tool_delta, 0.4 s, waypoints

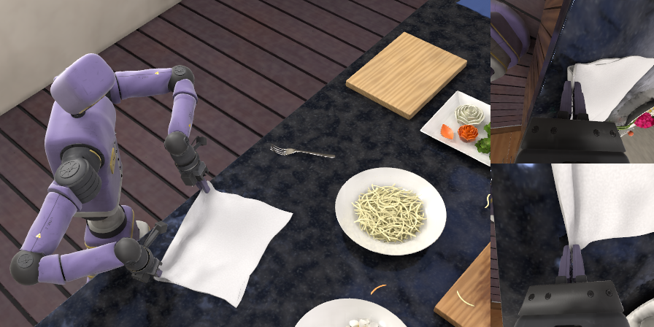R -320 1403 859, 19 95 26, 91 -8 -40, 2. L -206 1403 1130, 32 94 -14, 86 -35 -37, 2. Camera 1440, -5 75 65, 100 6 0

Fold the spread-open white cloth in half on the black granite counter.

R496487510503500500498 L501483508505500500498
